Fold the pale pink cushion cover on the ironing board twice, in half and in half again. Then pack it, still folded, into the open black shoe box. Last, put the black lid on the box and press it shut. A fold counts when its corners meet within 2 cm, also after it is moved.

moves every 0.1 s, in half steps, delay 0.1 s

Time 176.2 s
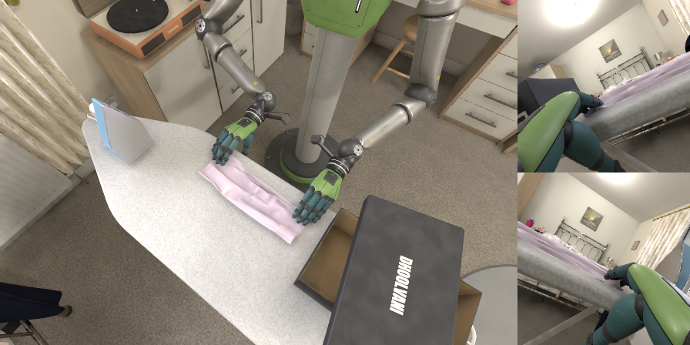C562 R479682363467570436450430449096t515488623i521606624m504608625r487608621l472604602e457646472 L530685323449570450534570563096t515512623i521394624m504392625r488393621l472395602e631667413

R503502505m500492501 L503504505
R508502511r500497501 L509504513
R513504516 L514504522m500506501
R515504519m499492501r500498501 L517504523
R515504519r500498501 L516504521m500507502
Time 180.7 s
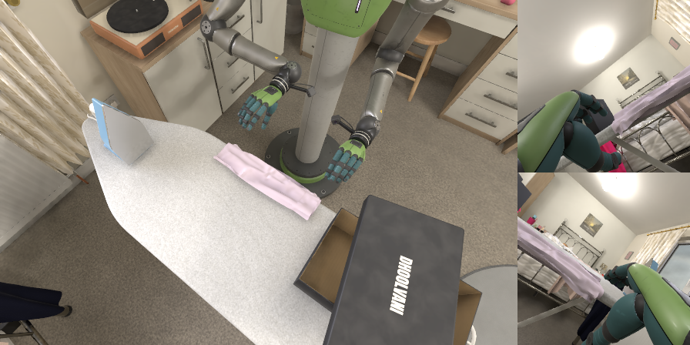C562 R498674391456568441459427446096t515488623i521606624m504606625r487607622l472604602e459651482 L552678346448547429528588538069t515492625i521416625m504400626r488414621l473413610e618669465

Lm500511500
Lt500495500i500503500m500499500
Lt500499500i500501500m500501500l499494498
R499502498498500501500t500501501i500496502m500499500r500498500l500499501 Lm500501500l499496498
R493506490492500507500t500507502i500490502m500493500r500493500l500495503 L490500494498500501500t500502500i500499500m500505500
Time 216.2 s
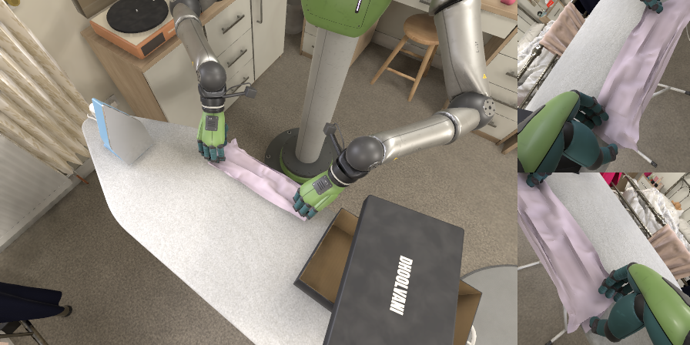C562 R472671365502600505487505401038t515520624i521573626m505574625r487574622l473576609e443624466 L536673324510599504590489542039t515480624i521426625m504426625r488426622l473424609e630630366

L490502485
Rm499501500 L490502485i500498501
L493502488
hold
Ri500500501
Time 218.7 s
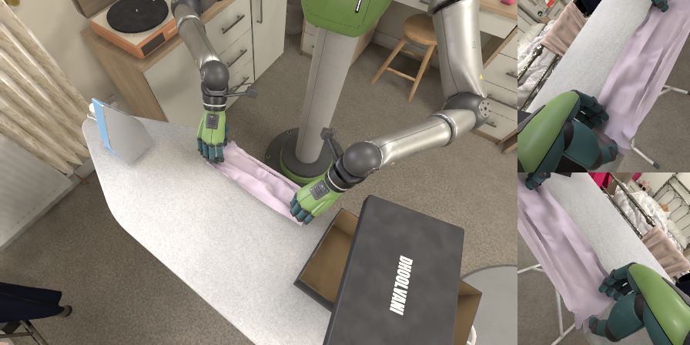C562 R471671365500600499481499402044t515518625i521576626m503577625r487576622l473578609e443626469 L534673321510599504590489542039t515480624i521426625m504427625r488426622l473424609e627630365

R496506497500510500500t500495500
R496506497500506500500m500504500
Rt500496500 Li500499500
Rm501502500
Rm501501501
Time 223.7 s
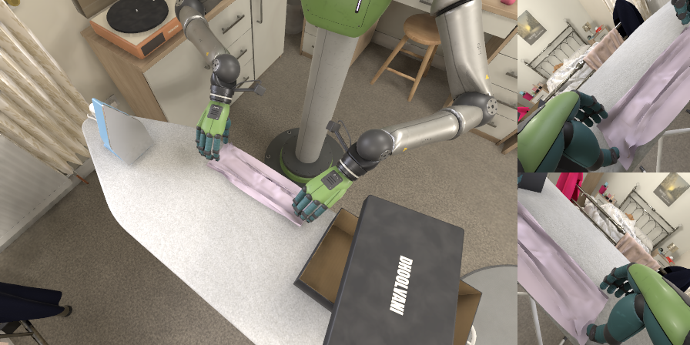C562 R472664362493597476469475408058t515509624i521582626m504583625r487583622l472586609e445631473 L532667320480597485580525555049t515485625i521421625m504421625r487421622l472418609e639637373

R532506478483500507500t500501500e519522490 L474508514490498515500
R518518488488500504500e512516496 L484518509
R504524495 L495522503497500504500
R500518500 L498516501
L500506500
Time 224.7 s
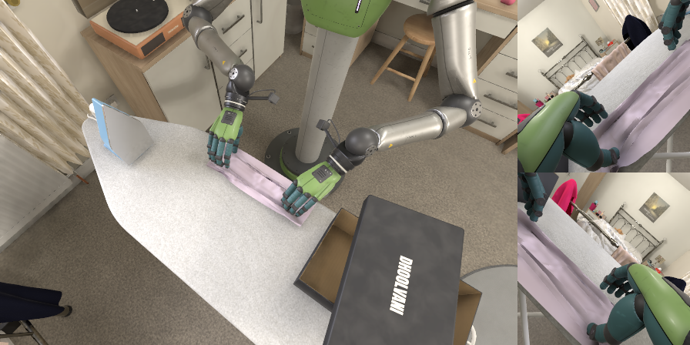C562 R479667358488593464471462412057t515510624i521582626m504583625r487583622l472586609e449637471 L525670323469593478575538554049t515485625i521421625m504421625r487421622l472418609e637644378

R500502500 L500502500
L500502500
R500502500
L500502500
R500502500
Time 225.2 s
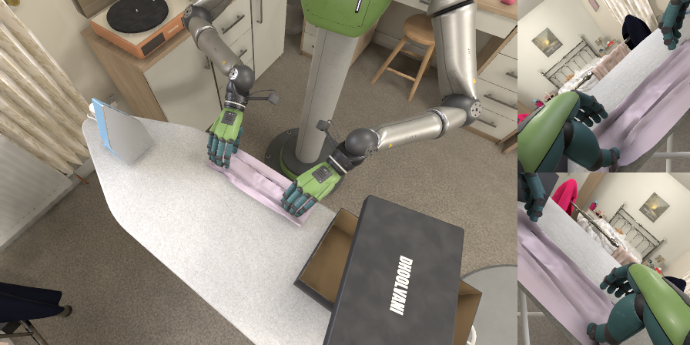C562 R478668358488593464471462412057t515511624i521582626m504583625r487583622l472586609e449637471 L525670323469593478575538554049t515485625i521421625m504421625r487421622l472418609e637644378

hold
hold
hold
L500502500
hold
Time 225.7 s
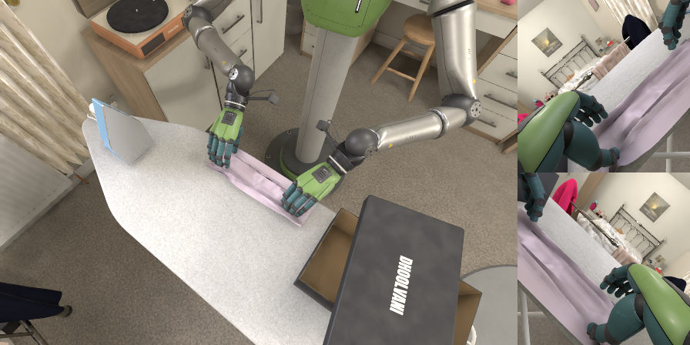C562 R479668358488593464471462412057t515511624i521582626m504583625r487583622l472586609e449637471 L525670323469593478575538554049t515485625i521421625m504421625r487421622l472418609e637644378

hold
hold
hold
hold
hold
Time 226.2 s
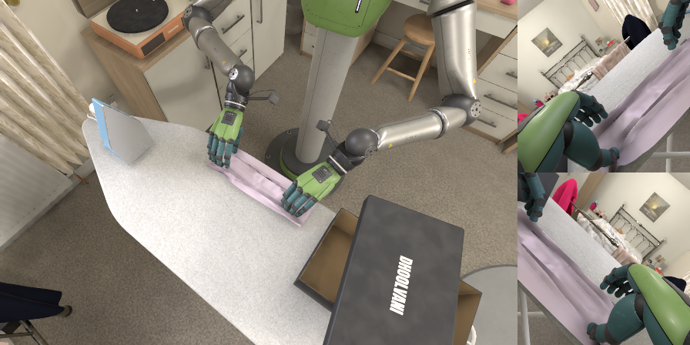C562 R479668358488593464471462412057t515511624i521582626m504583625r487583622l472586609e449637471 L525670323469593478575538554049t515485625i521421625m504421625r487421622l472418609e637644378

R498502501 L504502498
R495502503 L507502496
R490502507 L511502494
R489502508 L511502494
R490502510 L511502494t498503499
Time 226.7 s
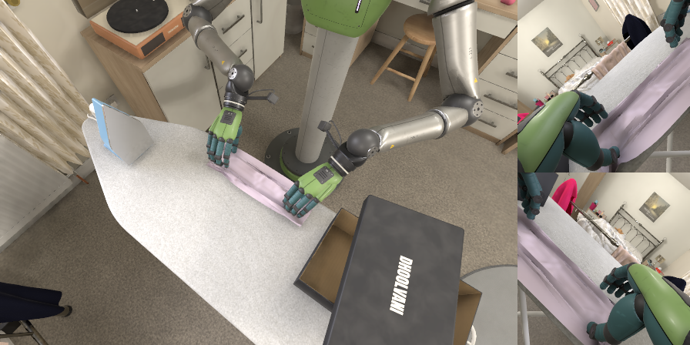C562 R478668358488593464470462412056t516512624i521582626m504583625r487583622l472586609e449637472 L526670323469593478575538554048t516484624i521421625m504421625r487421622l472418609e638644378

R491502509t498498500 L513502495
R492502507 L512502496
Rt498497500 Lt497503500
Rt497496500 Lt497504500
Lt497504501
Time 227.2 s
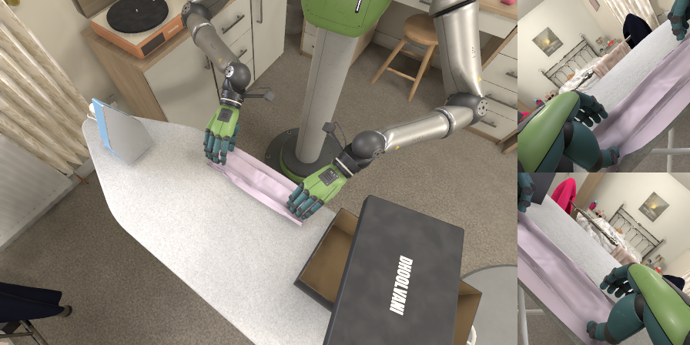C562 R476668360488593464470462412055t516513624i521582626m504583625r487583622l472586609e448636474 L529671322469593478575538554048t516484623i521421625m504421625r487421622l472418609e640643379

hold
R497502504t496495500
R493500508
R491502512
R491502514 Lt498504500
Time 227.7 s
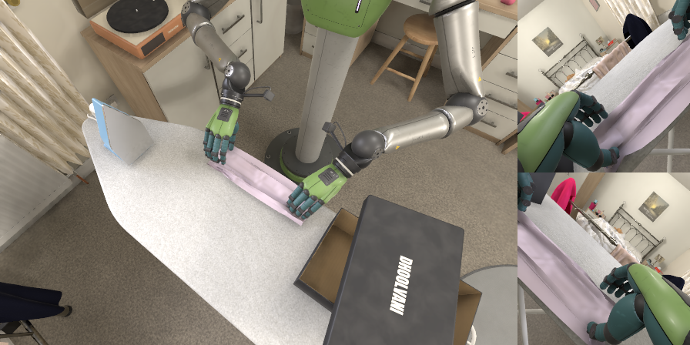C562 R475668361488593464470462412056t515511624i521582626m504583625r487583622l472586609e447636475 L529670322469593478575538554049t515485624i521421625m504421625r487421622l472418609e640643378

R493502513
Lt498505500
Rt498495500
hold
Lt497505500
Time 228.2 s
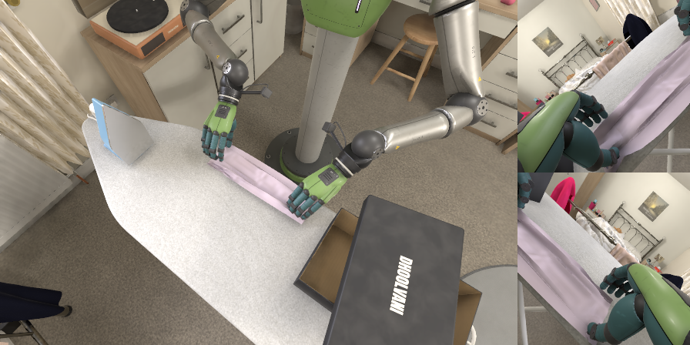C562 R474668363488593464470462412056t515511624i521582626m504583625r487583622l472586609e446635478 L529670322469593478575538554049t515485624i521421625m504421625r487421622l472418609e640643378

hold
L502502499
L502500499
L505500497
L512502496
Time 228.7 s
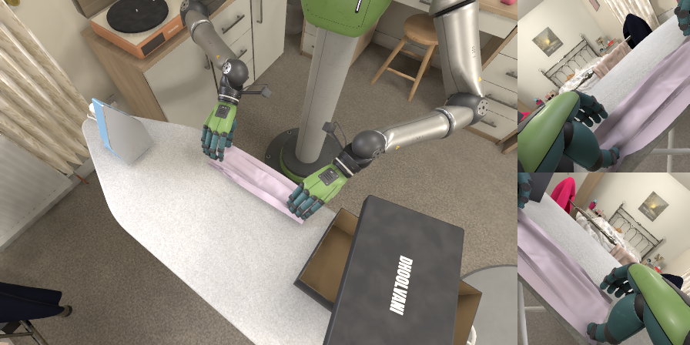C562 R474668363488593464470462412057t515511625i521582626m504583625r487583622l472586609e446635478 L529670322469593478575538554050t515486624i521421625m504421625r487421622l472418609e640643378

L514502497
L514502497
L515502494
L515502494t499503500
L510502497
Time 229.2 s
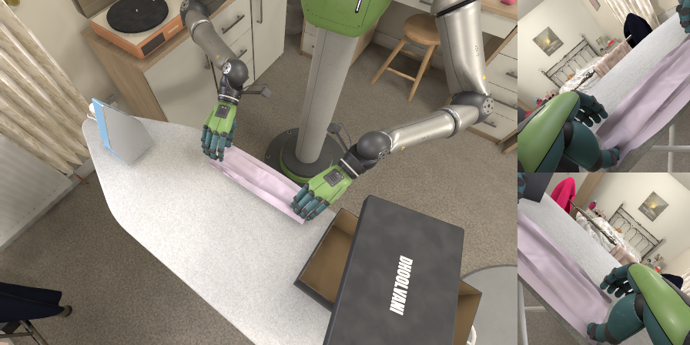C562 R474668363488593464470462412057t515511625i521582626m504583625r487583622l472586609e446635478 L532670321469593478575538554050t515486624i521421625m504421625r487421622l472418609e643641379

hold
Lt498502500
hold
L500500500
R497488499504498500500 L499486498503500496500
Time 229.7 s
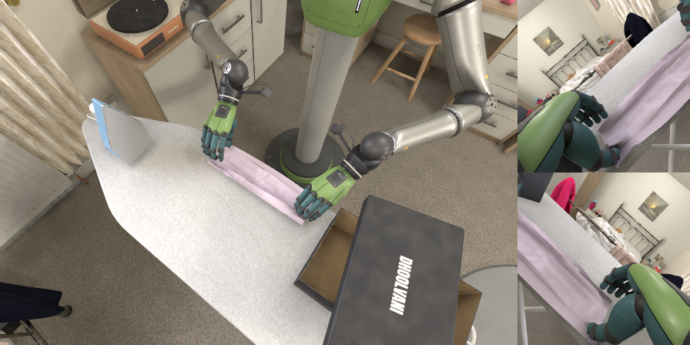C562 R474668363488593464470462412057t515511625i521582626m504583625r487583622l472586609e446635478 L533670320469593478575538554050t515486624i521421625m504421625r487421622l472418609e644641379

R495472498510498497500 L500470496507502492500
R489472497520496494500t500499500 L501472488511506483500t500499500
R483484498529492491500t502503500 L504484482515508474500t501498500
R478492498535490490500 L504490478521508471500
R479492500534492491500t501503500 L503492480521508471500
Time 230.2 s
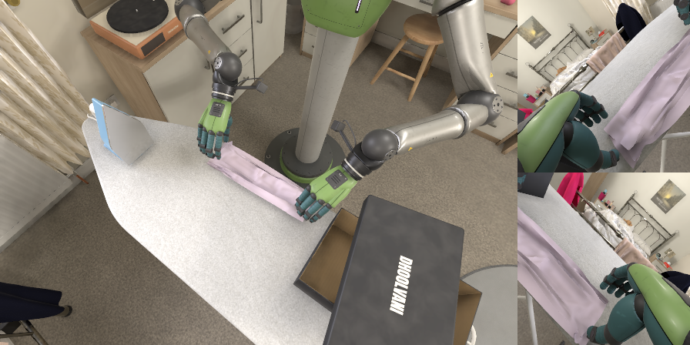C562 R472664364493597478472476407060t514508625i521582626m504583625r487583622l472586609e443629474 L535666318481597486581524554051t514487624i521421625m504421625r487421622l472418609e641635372

R489494501521494493500 L504496486513506482500
L502498495
hold
L500498500500500500500
R497500499
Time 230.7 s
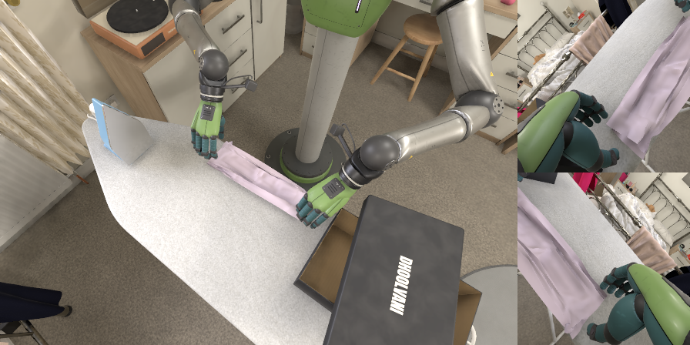C562 R469663364498600494476493403057t515510625i521582626m504583625r487583622l472586609e442624469 L536665316494600497585507552050t514486624i521421625m504421625r487421622l472418609e635630366

R500500500t500502500i500498500m500498500r500498500l500498500 L498500501498500501500
R506506503504496500500t500505500i500495500m500495500r500495500l500496500 L492498507492496511500
R514514506510492497500l500496500e498492492 L485494515484492525500
R512520505508492498500t500504500i500495500m500495500r500495500l500496500 L484492520480492531500
R505522502t500504500m500496500r500496500l500496500 L482494521479492529500
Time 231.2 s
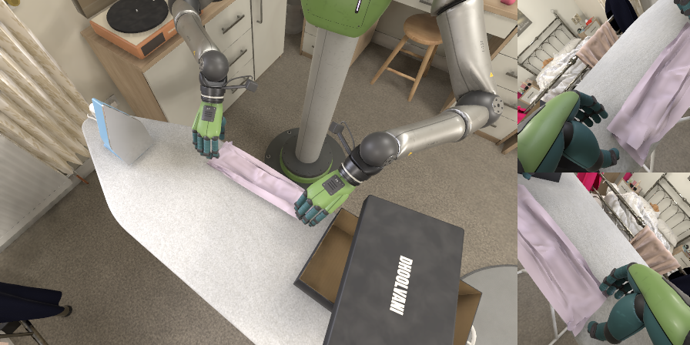C562 R470664365499600497478497402050t515514625i521578626m504579625r487579622l472582609e441623469 L534664317486599491582517554050t514486624i521421625m504421625r487421622l472418609e638632369

R501522502t500501500m500499500 L485508515485494522500
R501520502t500506499i500496499m500499500 L491524509491496514500
R500518500t500500499i500499500 L495530503497498506500
R500514500t500505500i500497500m500498500 L496528502
R500508500t500499500i500501500m500499500 L500520500
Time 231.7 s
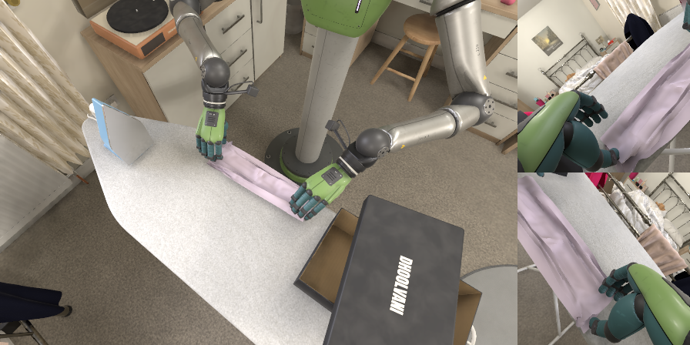C562 R471669366499600498480498402041t515519624i521574625m504576625r487576622l472578609e442625469 L530666320470593479575537554050t514486624i521421625m504421625r487421622l472418609e641640376

Ri500501500
hold
hold
hold
R500502500 L500500500
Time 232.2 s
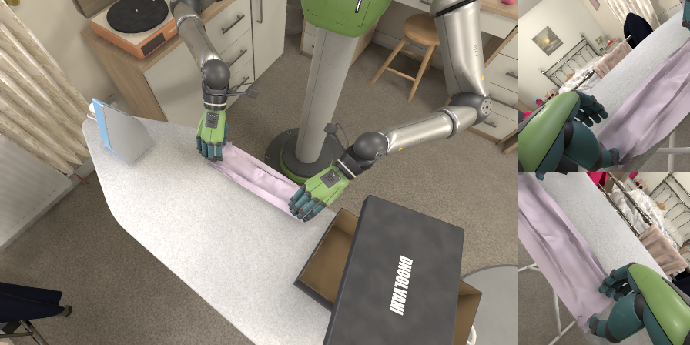C562 R471671366499600498480498402041t515518624i521575625m504575625r487576622l472578609e442625469 L530670320470593478575537554050t514486624i521421625m504421625r487421622l472418609e641641377

R500504500 L500504500
R500506500
L500506500
R500504500
R500506500 L500506500
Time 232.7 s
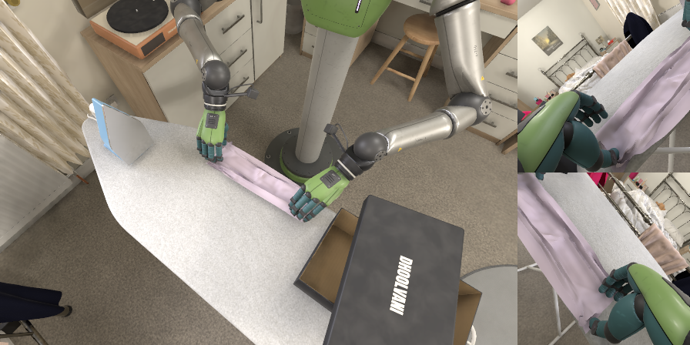C562 R471671365499600498480498402042t515518624i521575625m504575625r487576622l472578609e443626469 L530670320470593478575537554050t514486624i521421625m504421625r487421622l472418609e641641377

Rt500501501
Lt501500500
hold
hold
Rt501501500
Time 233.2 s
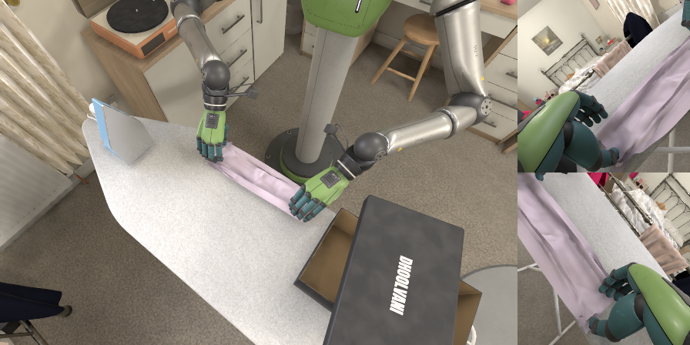C562 R471671365499600498480498402041t515518625i521575625m504575625r487576622l472578609e443626469 L530670320470593478575537554049t515485624i521421625m504421625r487421622l472418609e641641377

R500506500504500498500
R499506498506500499500
hold
R500506500t500498500i500502500m500502500r500502500l500501500
R496506497502504499500i500503500
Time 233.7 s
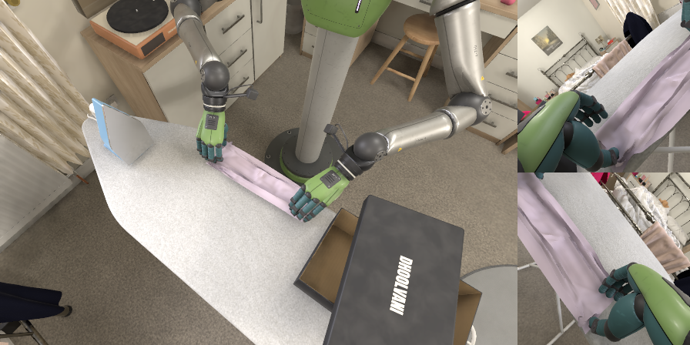C562 R471671365500600501480501402040t515519625i521574625m504575625r487576622l472578609e443625468 L530670320470593478575537554049t515485624i521421625m504421625r487421622l472418609e641641377

R493506492502508499500m500503501
R490506490503512501500t500497500i500506501m500505501r500502500l500502500
R490506490501510502500i500507501 Lt501501501
R492506493500506500500i500508501m500506501
hold
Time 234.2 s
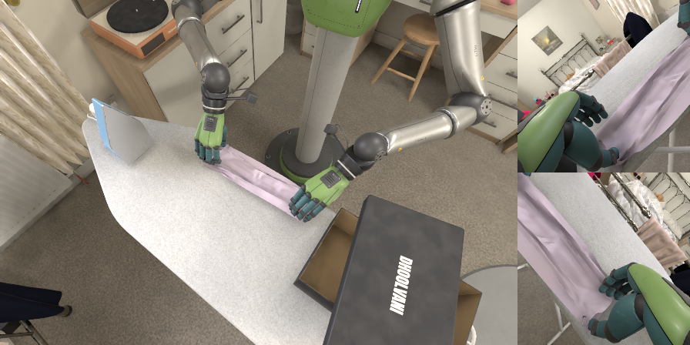C562 R470671363500600501474501404045t515516625i521575625m504577625r487578622l472580609e444626466 L530670320470593478575537554049t515485624i521421625m504421625r487421622l472418609e641641377

R496506500503502501500i500507500 Lt502501500
hold
hold
Ri500503500
Ri500502500
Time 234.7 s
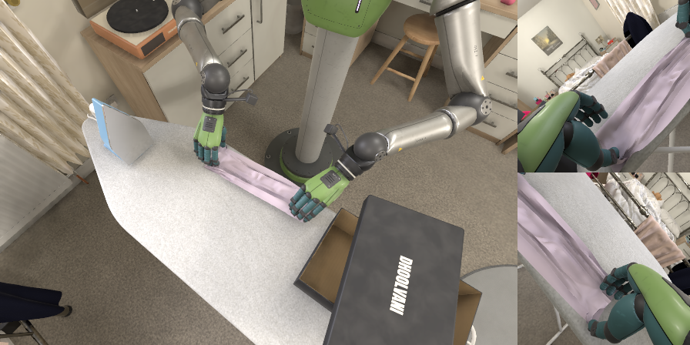C562 R469671363500600501473501404050t515515625i521581625m504579625r487579622l472580609e444626466 L530670320470593478575537554049t515485624i521421625m504421625r487421622l472418609e641641377

Ri500501500m499501501
Lt501502500
Ri500500501
Rt500501500i500501500r500499500l500499500
R498506501t500506499i500497500m500499500r500496500l500496500
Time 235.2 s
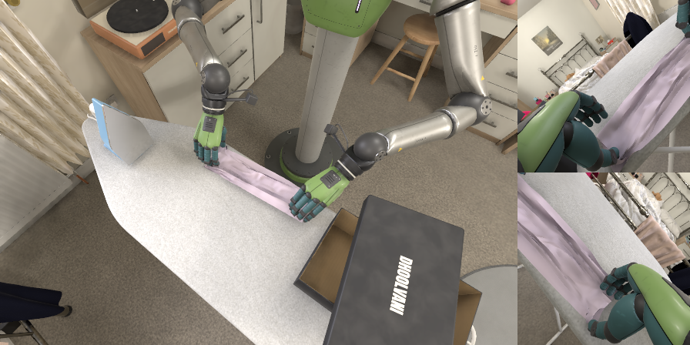C562 R469671363499600501473501404050t515515625i521581625m504579625r487579622l472580609e444626466 L530670320470593478575537554049t515485624i521421625m504421625r487421622l472418609e641641377

Rt501511498i500495499m500497499
hold
R498502501t500505500i500495500m500497500r500497500l500498500
R497486504500500500500t499500500r500497500l500497500
R495472503494502501500t499498501r500497500
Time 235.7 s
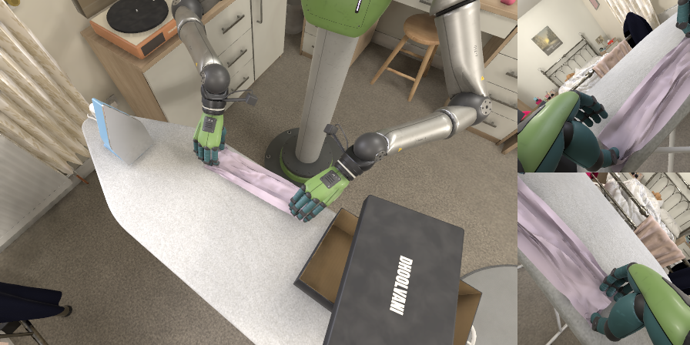C562 R469671363499600501472501404038t516525623i521578625m504577625r487575622l472577609e444626465 L530670320470593478575537554049t515485624i521421625m504421625r487421622l472418609e641641377

R494472501482502505500t499491501i500502500m500502500r500505500l500505500
R494482501474502507500t500491501i500503500m500503500r500507500
R495490503476502506500r500506500
R498496501
hold
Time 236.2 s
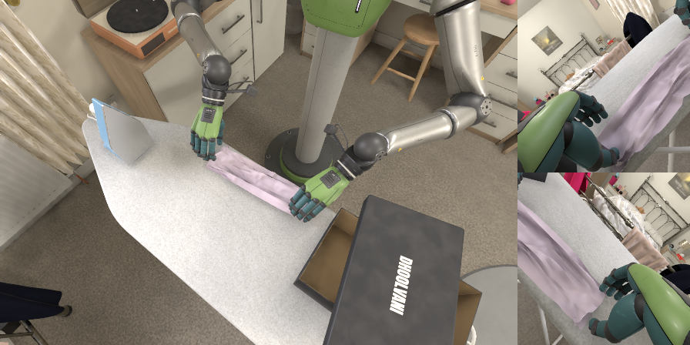C562 R468666363496599487471487405045t515517624i521578625m504578625r487578622l472580610e442627472 L530670320470593478576537554049t515485624i521421625m504421625r487421622l472418609e641641377

R500500500 L500500500
Lt501502501
hold
hold
hold
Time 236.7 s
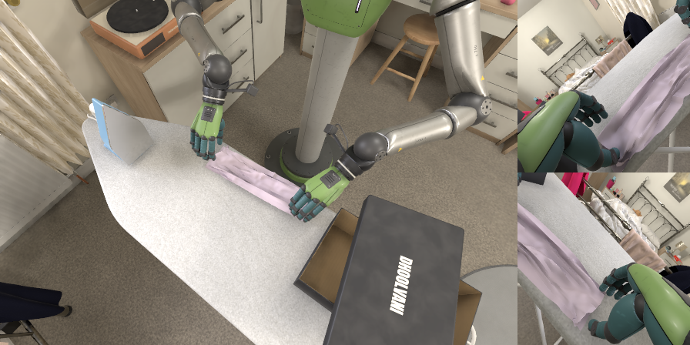C562 R468665363495599484471484406047t515516624i521578625m504578625r487579622l472580609e442627472 L530670320470593478575537554050t515486625i521421625m504421625r487421622l472418609e641641377

R511496499487502505500
R521492498473504508500
R524498498471504509500
R518508499476502506500 Lt501502499
R512518501486500503500
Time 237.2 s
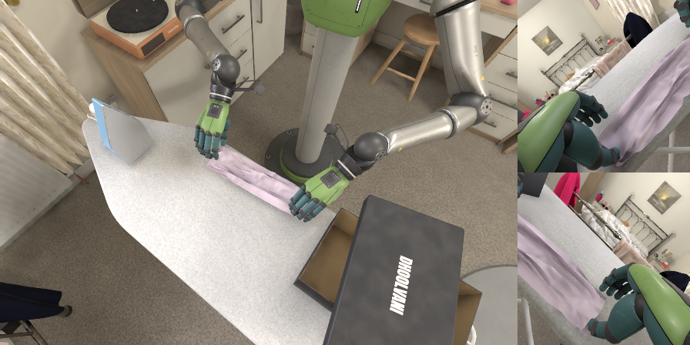C562 R471664362490595470470469410047t515516624i521578625m504578625r487579622l472580609e444632475 L530670320470593478575537554049t515486625i521421625m504421625r487421622l472418609e641641377

R503522501 Lt500501499
R502516499 Lt500501500
hold
hold
hold
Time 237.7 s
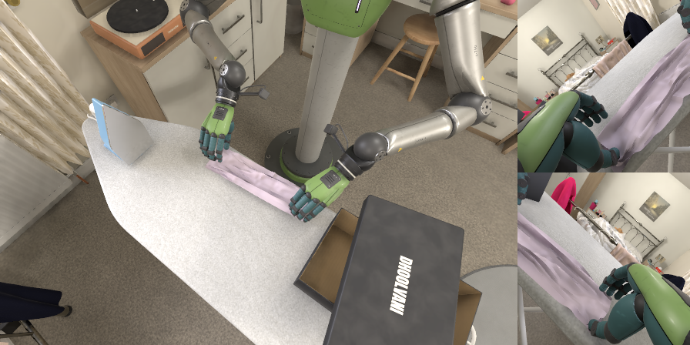C562 R472668362489593464471463412047t515516624i521578625m504578625r487579622l472580609e446635478 L530670320470593478575537554050t515486624i521421625m504421625r487421622l472418609e641641377

hold
R498502501
Rt500499500 Lt500501500
R500502500
R500504500
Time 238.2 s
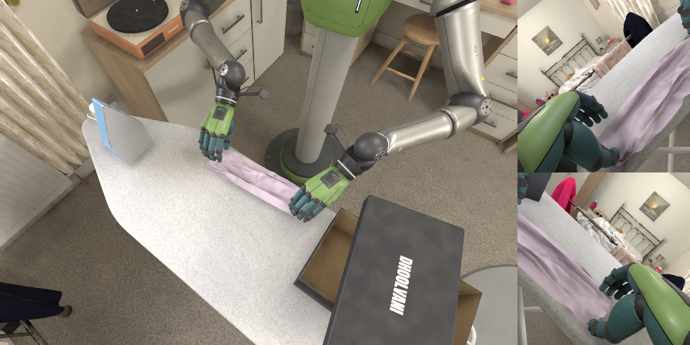C562 R472668362489593464471463412047t515516624i521578625m504578625r487579622l472580609e446635478 L530670320470593478575537554050t515486624i521421625m504421625r487421622l472418609e641641377

hold
hold
hold
R496502502t499498500
R494502506 Lt499500500
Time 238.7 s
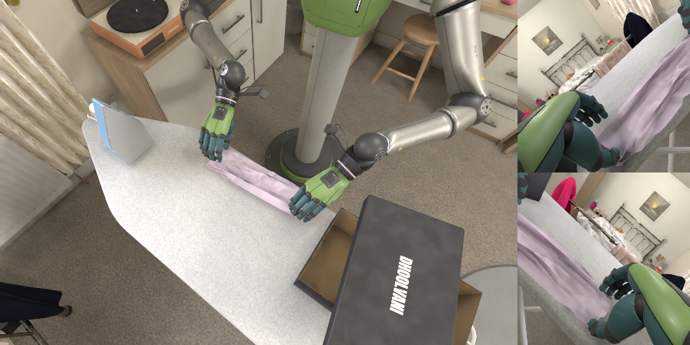C562 R472668362489593465471463412047t515516624i521578625m504578625r487579622l472580609e446635478 L530670320470593478575537554050t515486624i521421625m504421625r487421622l472418609e641641377

R491502509
R491502509t499497500 Lt499500501
R492502507
hold
hold
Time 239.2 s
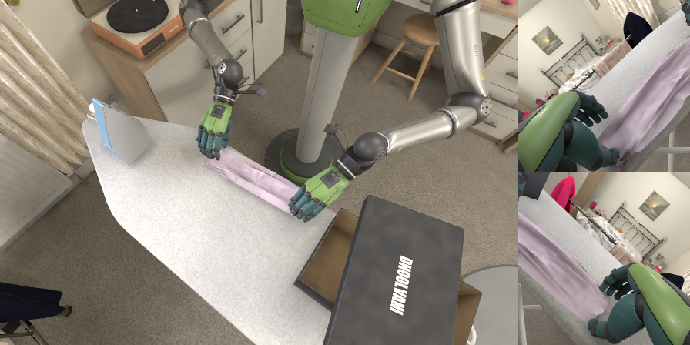C562 R470668364489593465471463412047t516516624i521578625m504578625r487579622l472580609e445635480 L530670320470593478575537554049t515485625i521421625m504421625r487421622l472418609e641641377

Rt498496501
hold
R498502501
R497502504 Lt500501499
R496502505
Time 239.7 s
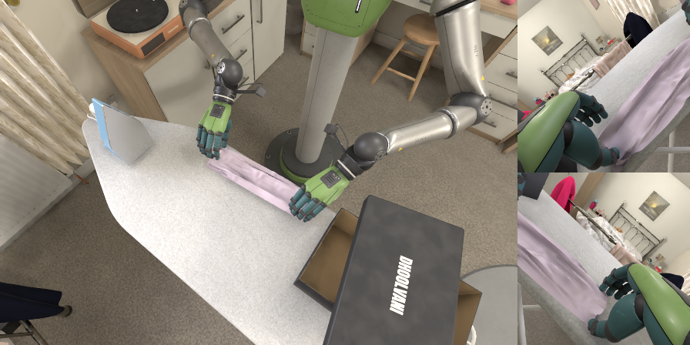C562 R470668364489593464471463412047t516516625i521578625m504578625r487579622l472580609e445635480 L530670320470593478575537554049t515485625i521421625m504421625r487421622l472418609e641641377

R496502505t498496500
hold
hold
R498502501
Rt498496499
